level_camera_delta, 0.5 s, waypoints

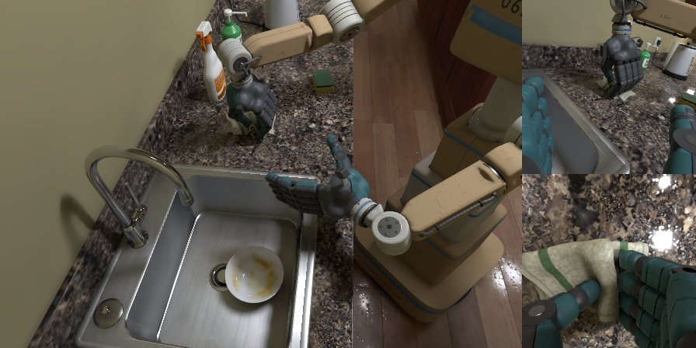R -78 747 841, 11 98 14, 97 -8 -22, 23, tips 0 -26 179, 43 23 183, 14 23 183, -14 23 183, -43 23 183. L 63 661 567, -57 11 81, 78 -23 58, 156, tips 0 97 180, 43 -93 183, 14 -93 183, -14 -93 183, -43 -93 183. Camera 1650, -6 77 64, 100 8 0

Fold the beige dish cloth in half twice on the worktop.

R495501501500501501521t500486501i500509500m500509500r500512500l500512500 L500500500
